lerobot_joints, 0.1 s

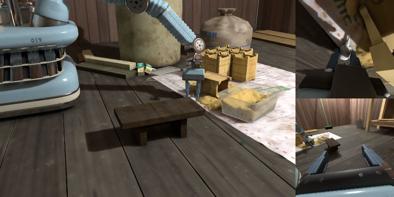R joints 33 57 5 124 92 65 -18, 466 -106 288, 49 87 -7, 87 -48 12, 94. L joints 64 79 -25 43 51 54 52, 329 700 19, 34 -20 -92, 50 87 0, 34. Torso joints 71. Camera 1361 194 468, -89 26 -37, 29 96 -4
{"right_j1.pos": 32.9, "right_j2.pos": 56.9, "right_j3.pos": 4.6, "right_j4.pos": 124.2, "right_j5.pos": 91.7, "right_j6.pos": 64.7, "right_j7.pos": -18.4, "right_grip.pos": 100, "left_j1.pos": 63.8, "left_j2.pos": 78.5, "left_j3.pos": -24.6, "left_j4.pos": 43.0, "left_j5.pos": 50.6, "left_j6.pos": 54.1, "left_j7.pos": 51.7, "left_grip.pos": 36, "t1.pos": 71.2}

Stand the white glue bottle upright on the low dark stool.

{"right_j1.pos": 32.9, "right_j2.pos": 56.9, "right_j3.pos": 4.6, "right_j4.pos": 124.2, "right_j5.pos": 91.7, "right_j6.pos": 64.7, "right_j7.pos": -18.4, "right_grip.pos": 100, "left_j1.pos": 63.9, "left_j2.pos": 78.4, "left_j3.pos": -24.4, "left_j4.pos": 43.3, "left_j5.pos": 50.8, "left_j6.pos": 53.9, "left_j7.pos": 51.4, "left_grip.pos": 33, "t1.pos": 71.3}
